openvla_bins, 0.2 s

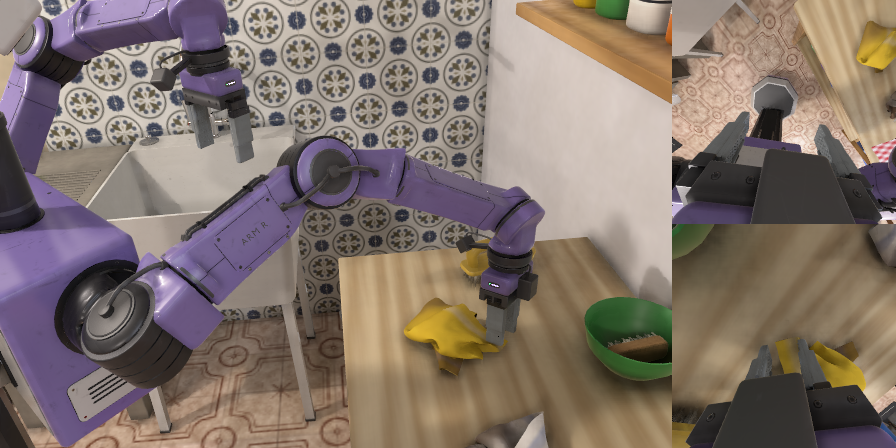R 282 180 942, 3 92 38, -65 31 -70, 39. L -179 -125 881, 8 86 51, 73 30 -62, 94. Camera 684, -8 -86 -51

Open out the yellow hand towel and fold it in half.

128 132 131 128 128 128 106 128 128 128 128 128 128 255
